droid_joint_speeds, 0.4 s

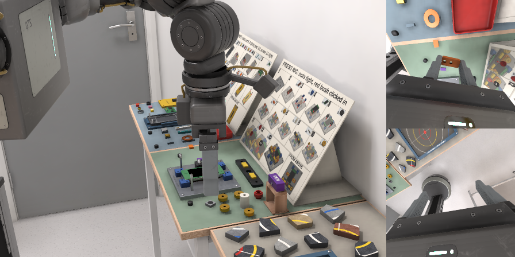R joints -38 141 31 110 -58 29 148, 488 -385 343, 0 0 -100, 0 -100 0, 110. L joints 92 54 -121 102 -61 -5 44, 466 410 85, 0 0 -100, 100 -6 0, 40. Torso joints 825. Base. Camera 495 -1078 699, -4 92 -39, 100 2 -5

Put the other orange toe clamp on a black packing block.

[0.00, 0.00, 0.00, 0.00, 0.00, 0.00, 0.00, 0.00, -0.03, -0.17, 0.00, 0.13, 0.01, -0.08, -0.44, 1.00, 0.000, 0.000, 0.000, 0.000]
